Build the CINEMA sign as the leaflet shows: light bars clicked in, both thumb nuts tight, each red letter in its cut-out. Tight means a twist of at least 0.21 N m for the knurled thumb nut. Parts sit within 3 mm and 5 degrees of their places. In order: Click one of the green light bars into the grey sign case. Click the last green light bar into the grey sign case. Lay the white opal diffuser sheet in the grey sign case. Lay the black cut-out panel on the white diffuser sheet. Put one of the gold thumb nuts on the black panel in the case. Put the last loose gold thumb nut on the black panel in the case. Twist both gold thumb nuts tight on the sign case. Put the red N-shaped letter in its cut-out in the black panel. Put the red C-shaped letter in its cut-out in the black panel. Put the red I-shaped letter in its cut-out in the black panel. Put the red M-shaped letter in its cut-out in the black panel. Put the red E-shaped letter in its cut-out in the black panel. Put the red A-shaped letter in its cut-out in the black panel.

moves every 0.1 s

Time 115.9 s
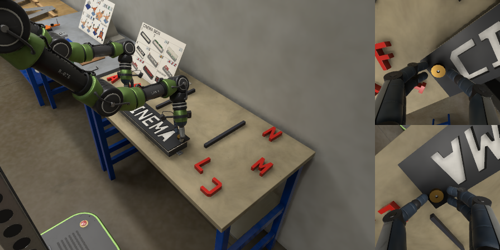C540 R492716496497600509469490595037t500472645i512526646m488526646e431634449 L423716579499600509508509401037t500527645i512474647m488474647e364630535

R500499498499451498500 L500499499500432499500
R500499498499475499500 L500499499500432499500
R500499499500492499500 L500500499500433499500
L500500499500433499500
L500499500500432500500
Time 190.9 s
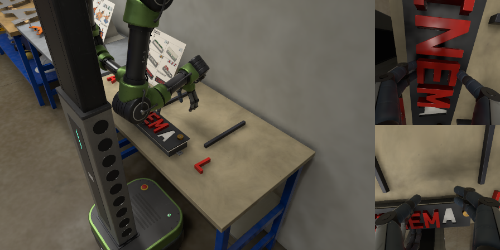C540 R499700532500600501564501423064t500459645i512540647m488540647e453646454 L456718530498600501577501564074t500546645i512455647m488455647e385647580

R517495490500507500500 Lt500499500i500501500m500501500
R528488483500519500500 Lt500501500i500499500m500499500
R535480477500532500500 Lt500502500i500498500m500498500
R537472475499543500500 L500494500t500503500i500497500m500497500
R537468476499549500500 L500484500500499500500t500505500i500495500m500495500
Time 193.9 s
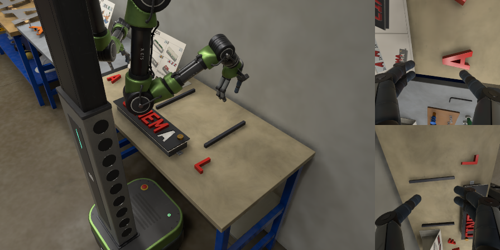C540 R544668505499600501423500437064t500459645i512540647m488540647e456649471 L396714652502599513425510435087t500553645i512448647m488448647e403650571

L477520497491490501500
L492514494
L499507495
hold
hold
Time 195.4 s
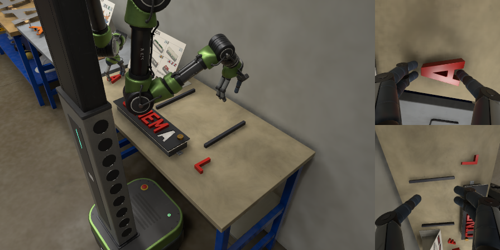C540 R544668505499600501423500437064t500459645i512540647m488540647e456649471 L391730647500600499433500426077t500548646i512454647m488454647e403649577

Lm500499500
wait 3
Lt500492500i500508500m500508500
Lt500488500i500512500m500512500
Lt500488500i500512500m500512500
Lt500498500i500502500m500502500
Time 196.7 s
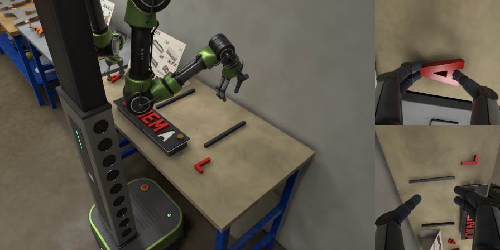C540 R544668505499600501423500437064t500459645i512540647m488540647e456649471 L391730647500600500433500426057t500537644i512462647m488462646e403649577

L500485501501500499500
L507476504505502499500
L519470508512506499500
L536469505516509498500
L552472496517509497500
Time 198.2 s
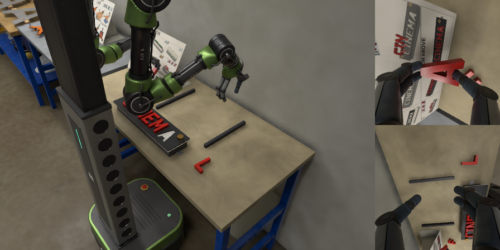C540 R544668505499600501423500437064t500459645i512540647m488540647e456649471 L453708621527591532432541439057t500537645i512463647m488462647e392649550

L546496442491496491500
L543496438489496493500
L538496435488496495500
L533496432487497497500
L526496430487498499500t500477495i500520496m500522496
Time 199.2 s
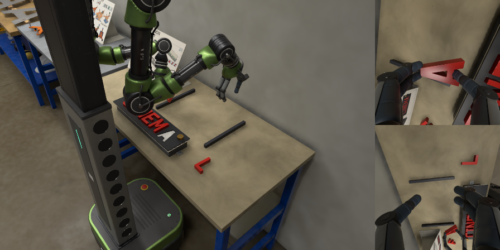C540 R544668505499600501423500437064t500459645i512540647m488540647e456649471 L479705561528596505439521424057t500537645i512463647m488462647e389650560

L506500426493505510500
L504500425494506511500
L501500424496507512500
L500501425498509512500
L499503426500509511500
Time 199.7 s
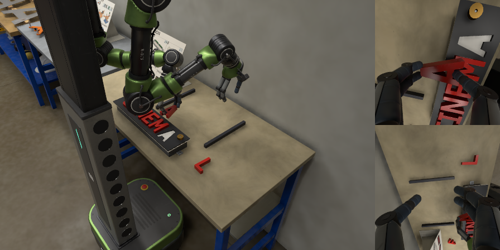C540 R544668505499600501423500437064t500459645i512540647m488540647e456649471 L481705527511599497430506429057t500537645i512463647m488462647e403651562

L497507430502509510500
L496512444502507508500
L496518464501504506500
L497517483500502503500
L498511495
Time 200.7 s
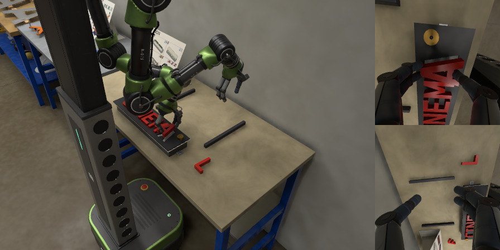C540 R544668505499600501423500437064t500459645i512540647m488540647e456649471 L479712505500600499423499437057t500537645i512463647m488462647e416649555

hold
L498500500
hold
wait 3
L499502500
L499504500500501499500
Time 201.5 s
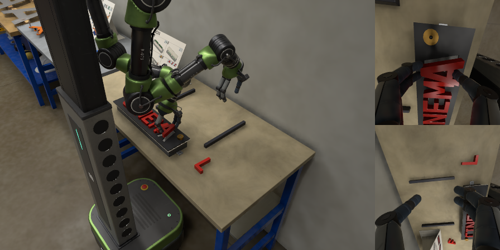C540 R544668505499600501423500437064t500459645i512540647m488540647e456649471 L479712505500600499423499437057t500537645i512463647m488462647e416649555

L498506500
L498506499
L498506499
L499506500
L499506500500501499500
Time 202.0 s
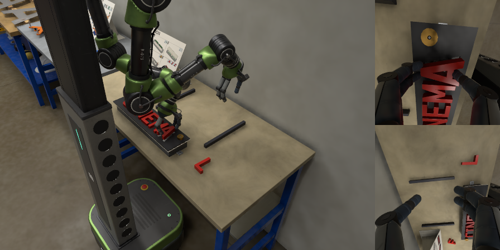C540 R544668505499600501423500437064t500459645i512540647m488540647e456649471 L479715505500600499422500437057t500537645i512464647m488462647e416649555

L499506501
L498506501
L498506501
L499504500
Lt500481496i500513497m500519496
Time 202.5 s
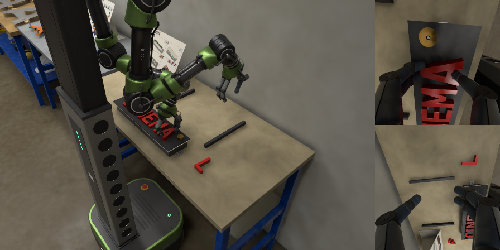C540 R544668505499600501423500437064t500459645i512540647m488540647e456649471 L479718505501600499421500438052t500535644i512468646m488463647e416649555

L499501501t500482497i500511498m500518496
Lt500483497i500510498m500519496
Lt500483497
L499499500500500500500i500510498
hold
hold
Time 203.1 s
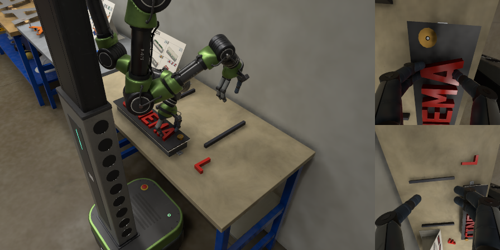C540 R544668505499600501423500437064t500459645i512540647m488540647e456649471 L479718505501600499421500439055t500537645i512468646m488462647e416649555

hold
L499500500t500484497i500509498m500517497
L499501500t500493499i500504499m500508499
L498501501501499500500t500501500i500499500m500499500
L498502501t500502500i500498500m500498500
Lt500503500i500497500m500497500
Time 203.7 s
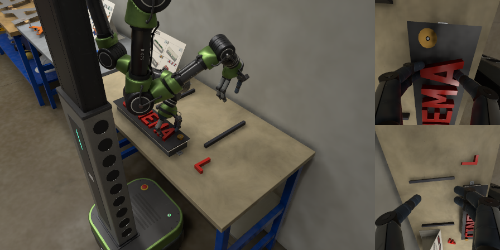C540 R544668505499600501423500437064t500459645i512540647m488540647e456649471 L479718504501600499421500438059t500539645i512467646m488460647e416649555

L498501501500499500500t500503500i500496500m500497500
Lt500509500i500487500m500491500
Lm500493500
Lm500495500
hold
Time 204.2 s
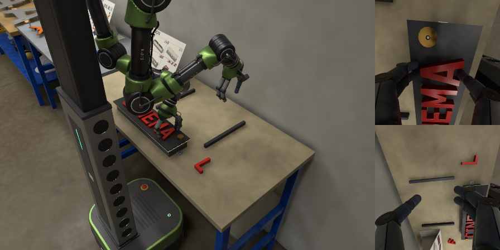C540 R544668505499600501423500437064t500459645i512540647m488540647e456649471 L479718505501600500422500438078t500548645i512454646m488452646e416649555

hold
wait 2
L499493500
L498484501
L493472500
L485463500
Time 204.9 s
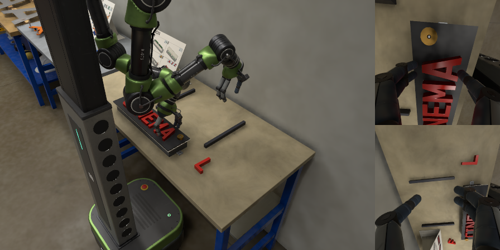C540 R544668505499600501423500437064t500459645i512540647m488540647e456649471 L478713505501600499422500438078t500548645i512454646m488452646e415649555

L474458498499500499500
L466457498499499499500
L465466499
L469478502500501501500
L479490503
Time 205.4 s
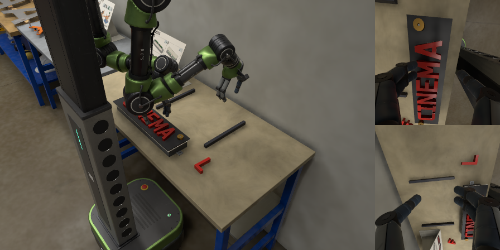C540 R544668505499600501423500437064t500459645i512540647m488540647e456649471 L466697505502600499422501437078t500548645i512454646m488452646e405650560

hold
hold
L499500500
hold
hold
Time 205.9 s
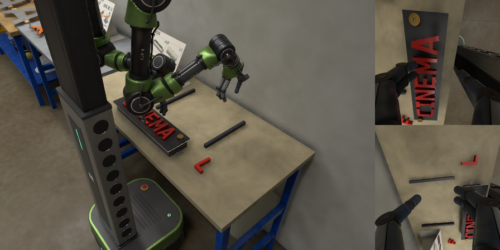C540 R544668505499600501423500437064t500459645i512540647m488540647e456649471 L463696505501600499421500438078t500548645i512454646m488452646e403651561

hold
hold
hold
hold
hold
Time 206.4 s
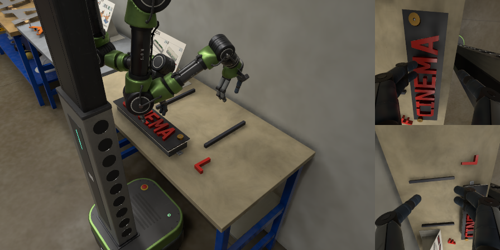C540 R544668505499600501423500437064t500459645i512540647m488540647e456649471 L463696505501600499421500438078t500548645i512454646m488452646e403651561

hold
hold
hold
hold
hold
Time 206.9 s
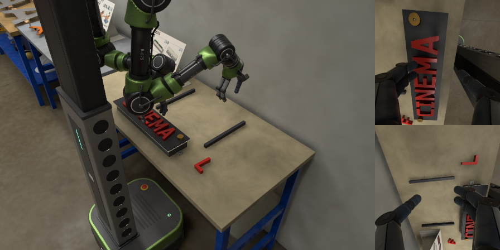C540 R544668505499600501423500437064t500459645i512540647m488540647e456649471 L463696505501600499421500438078t500548645i512454646m488452646e403651561

done
